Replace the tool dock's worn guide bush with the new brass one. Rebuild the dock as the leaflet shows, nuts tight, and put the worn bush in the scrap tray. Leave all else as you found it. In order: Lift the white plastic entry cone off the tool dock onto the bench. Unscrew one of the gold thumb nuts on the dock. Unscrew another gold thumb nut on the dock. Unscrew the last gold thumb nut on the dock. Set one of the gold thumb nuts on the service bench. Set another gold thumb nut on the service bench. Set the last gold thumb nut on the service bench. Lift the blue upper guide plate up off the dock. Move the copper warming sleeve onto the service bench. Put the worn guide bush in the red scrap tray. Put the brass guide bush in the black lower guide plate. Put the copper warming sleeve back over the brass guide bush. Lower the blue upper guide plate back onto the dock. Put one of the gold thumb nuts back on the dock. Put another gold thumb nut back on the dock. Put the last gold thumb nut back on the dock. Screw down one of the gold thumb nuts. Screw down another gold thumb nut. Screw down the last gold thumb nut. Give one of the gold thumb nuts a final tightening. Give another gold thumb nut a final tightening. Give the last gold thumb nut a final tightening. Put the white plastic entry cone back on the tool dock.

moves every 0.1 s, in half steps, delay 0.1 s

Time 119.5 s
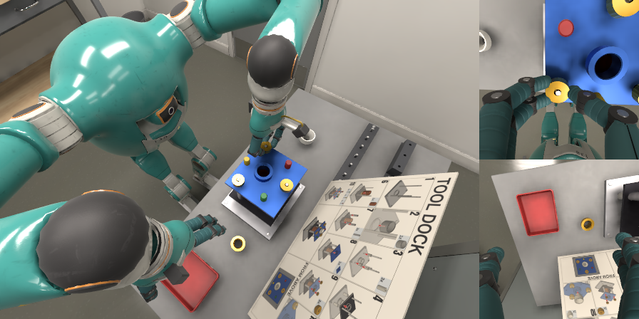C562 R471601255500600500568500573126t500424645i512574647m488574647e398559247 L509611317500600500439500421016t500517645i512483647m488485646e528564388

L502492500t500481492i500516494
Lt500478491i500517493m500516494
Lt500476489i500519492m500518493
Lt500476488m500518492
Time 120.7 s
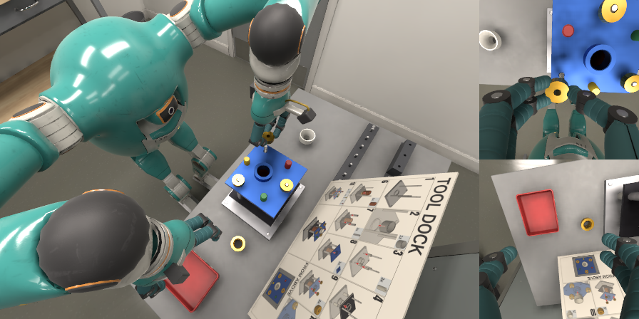C562 R471601255500600500568500573095t500442646i512554646m488554646e398559247 L511601319500600500439500421015t500517645i512483646m488485646e527560390

Rt500506500i500487500m500487500 L542496552
Rt500507500i500488500m500488500 L553506566e519508571
Rt500508500i500495500m500495500 L551530564e519516571
Rt500509500i500496500m500496500 L540554552e519528561
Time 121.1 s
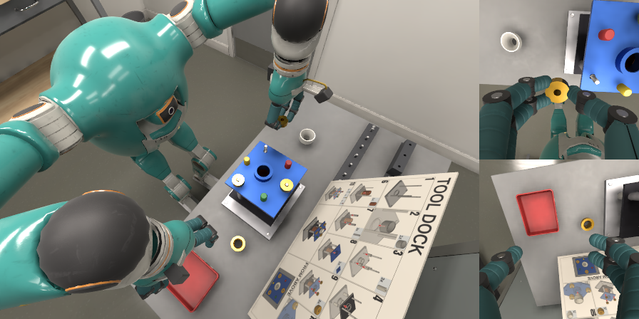C562 R471601255500600500568500573075t500449646i512541647m488541647e398559247 L521603332500600499439499421015t500517645i512483646m488485646e530563404

Rt500509500 L523578531e516532539
Rt500499500i500497500m500497500 L509594512
Rt500508499i500490499m500490499 L500600502
Rt500501500i500499500m500499500 L500600500
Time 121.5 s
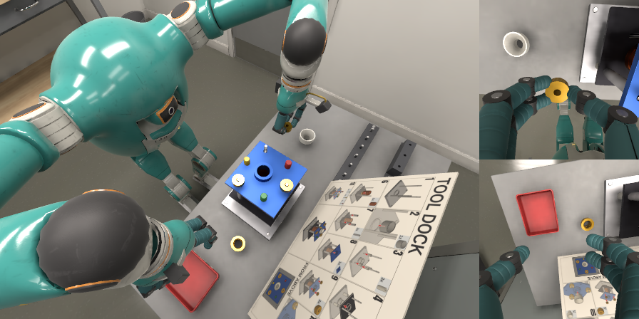C562 R471601255500600500568500573066t500455646i512538646m488538646e398559247 L524623336500600500439500421015t500517645i512483646m488485646e534571410

Rt500513499i500493500m500493500 L500602500
Rt500501500i500505500m500505500 L498600500
Ri500504500m500504500 L498586500e508534500
L500568500t500477489i500520491e506526498
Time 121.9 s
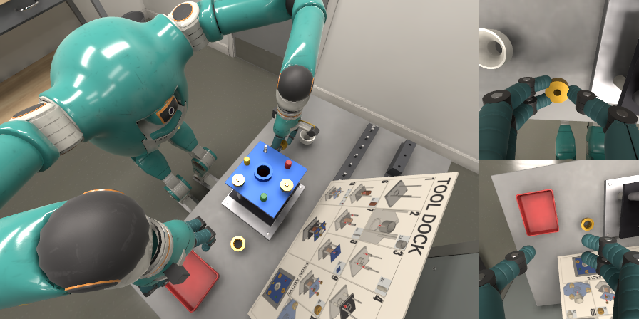C562 R471601255500600500568500573059t500461645i512537646m488537646e398559247 L524644336500600500439500421015t500517645i512483646m488485646e536580409

L500548500e504518498
L498532500e502512498
L500512500
hold
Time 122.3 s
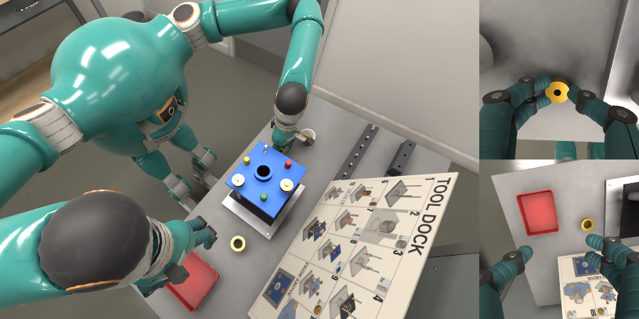C562 R471601255500600500568500573062t500460645i512539646m488539646e398559247 L524651336500600500439500421015t500517645i512484646m488485646e537583409

L500502500
hold
Lt500482492i500515494m500514494
L500502500500500502500t500494498i500505498m500505498
L500500500t500501500i500499500m500499500
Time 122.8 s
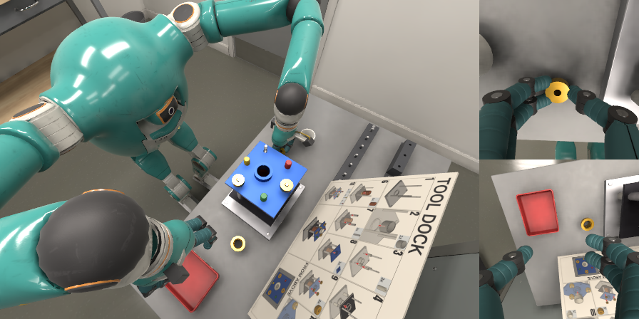C562 R471601255500600500568500573062t500460645i512539646m488539646e398559247 L524651336500600500439500421016t500517645i512483646m488485646e537583409

Lt500502500i500498500m500498500
Lt500503500i500497500m500497500
Lt500504500i500496500m500496500
Lt500508500i500492500m500491500
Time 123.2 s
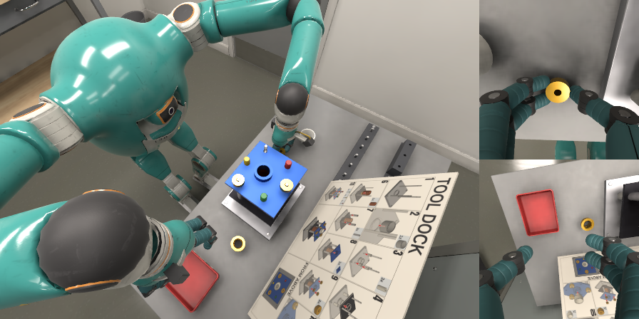C562 R471601255500600500568500573062t500460645i512539646m488539646e398559247 L524651336500600500439500421022t500520645i512480646m488482646e537583409

L500498500t500506500i500494500
L500494500
L500476500m500498500
L502456500
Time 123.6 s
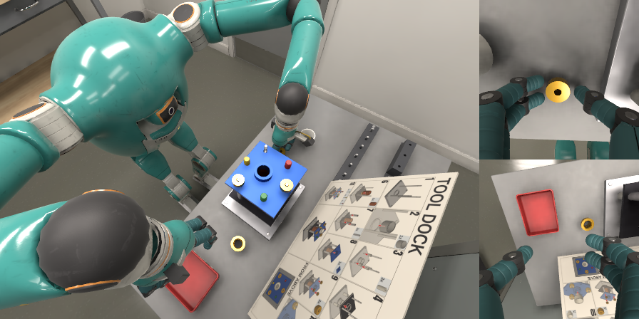C562 R471601255500600500568500573062t500460645i512539646m488539646e398559247 L524650336500600500439500421036t500527645i512474646m488474646e537582409

L502430500
L500410500
L500398500
L500396500e488454499
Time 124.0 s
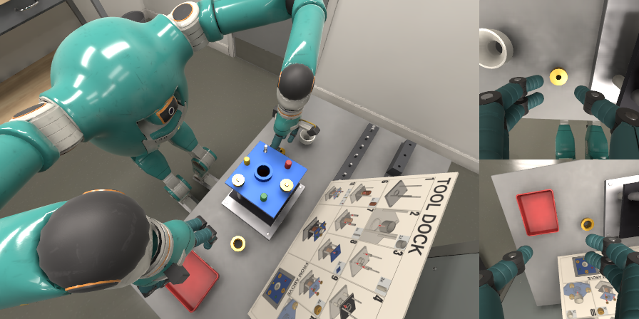C562 R471601255500600500568500573062t500460645i512539646m488539646e398559247 L524633336500600499439499421036t500527645i512474646m488474646e535575410

L500398498e486452495
L500402494e486458489
L499412476e485464469
L496424452
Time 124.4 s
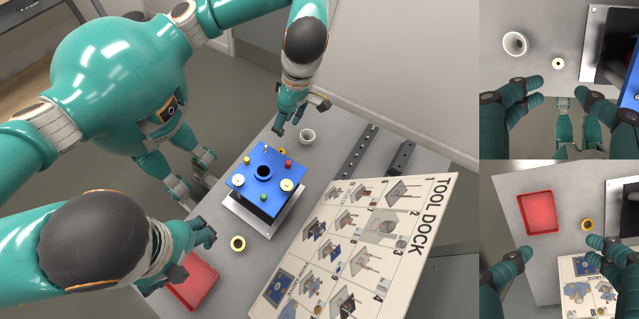C562 R471602255500600500568500573062t500460645i512539646m488539646e398559247 L524611335499600499439499421036t500527645i512474646m488474646e532565407

L491454426
L490482408500500498500
L490496400
L490500398
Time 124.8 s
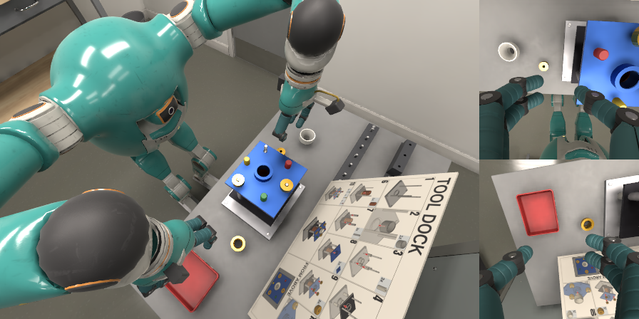C562 R471601255500600500568500573062t500460645i512539646m488539646e398559247 L522602318499600500439500421036t500527645i512474646m488474646e527563387

L490502400
L490502408
L493504428
L496508452
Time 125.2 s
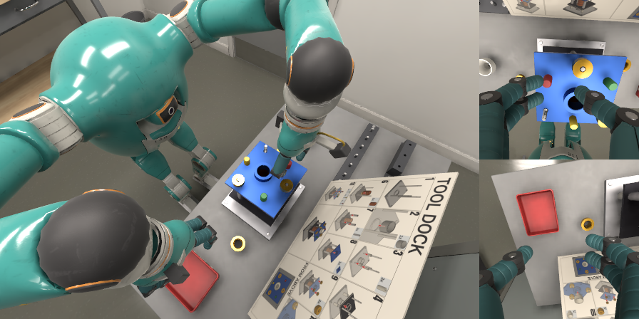C562 R471601255500600500568500573062t500460645i512539646m488539646e398559247 L520603297499600500439500421036t500527645i512474646m488474646e517564368

L499520474
L500530490
L502536498
L502532500
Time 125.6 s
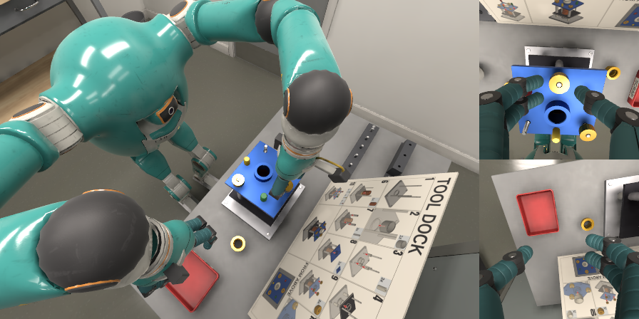C562 R471601255500600500568500573062t500460645i512539646m488539646e398559247 L519608292500600500439500421036t500527645i512474646m488474646e516567365

L500518500
hold
hold
Lt500496500i500504500m500504500
Li500505500
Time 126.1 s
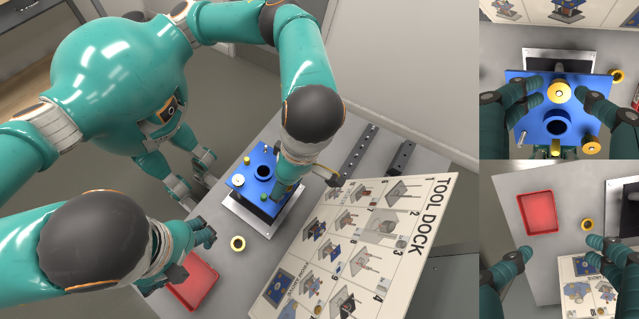C562 R471601255500600500568500573062t500460645i512539646m488539646e398559247 L520611292500600499439499421036t500527645i512474646m488474646e517568365

Lt500496500m500504500
Lt500496500i500505500m500504500
Lt500496500i500505500m500504500
Lt500496500m500504500
